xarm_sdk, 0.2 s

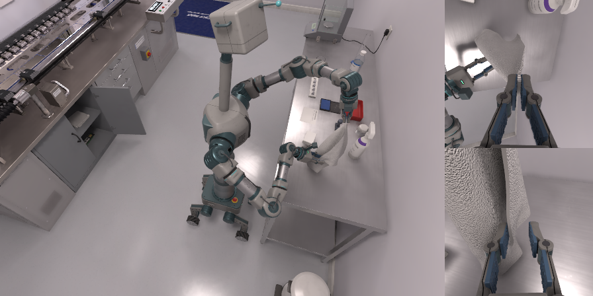R 540 28 1048, 87 27 -41, 29 -96 0, 28. L 575 101 1310, 29 0 -96, 96 -1 29, 4. Base. Camera 256 -861 2213, -17 56 -81, 95 30 0
right.set_servo_cartesian([540.4, 28.2, 1048.4, 179.7, -65.5, 17.3])
right.set_gripper_position(252)
left.set_servo_cartesian([575.4, 100.9, 1309.5, 163.2, -0.1, 89.7])
left.set_gripper_position(38)
base.move(0.0, 0.0, 0.0)

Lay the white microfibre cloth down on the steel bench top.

right.set_servo_cartesian([541.6, 28.4, 1047.9, 179.1, -65.5, 17.8])
left.set_servo_cartesian([575.3, 101.0, 1309.6, 163.2, -0.1, 89.7])
left.set_gripper_position(58)
base.move(0.0, 0.1, 0.0)
